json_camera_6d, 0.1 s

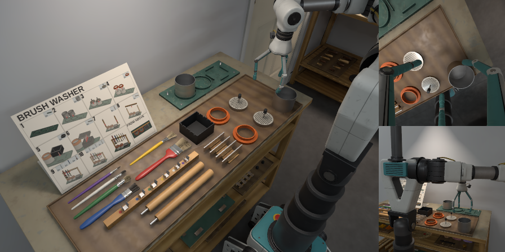R 348 -193 1196, -2 69 72, 96 22 -18, 122, tips 0 -67 199, 59 34 200, -58 34 200. Base. Camera 851, 2 -70 -72
{"arm": {"position": [0.348, -0.193, 1.196], "rotation": [0.287, -0.685, 0.670, 0.958, 0.223, -0.183], "gripper": 0.122, "thumb": [0.000, -0.067, 0.199], "index": [0.059, 0.034, 0.200], "middle": [-0.058, 0.034, 0.200]}, "base": [0.000, 0.000, 0.000]}

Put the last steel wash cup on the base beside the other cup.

{"arm": {"position": [0.406, -0.178, 1.196], "rotation": [0.287, -0.683, 0.672, 0.958, 0.216, -0.189], "gripper": 0.122, "thumb": [0.000, -0.068, 0.199], "index": [0.059, 0.034, 0.200], "middle": [-0.058, 0.034, 0.200]}, "base": [0.000, 0.000, 0.000]}
